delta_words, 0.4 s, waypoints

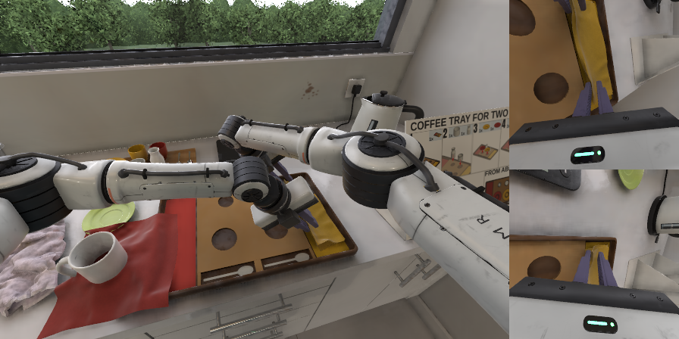R 100 429 470, 57 79 22, 79 -60 11, 18. L 139 427 306, 57 79 22, 79 -60 12, 14. Base. Head -3 39. Camera 466, 0 63 78, 100 0 0

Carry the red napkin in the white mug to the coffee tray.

R left 17 up 23 near 3 tipleft 1 open 6 L left 16 up 21 near 4 tipleft 1 open 10 B500500500
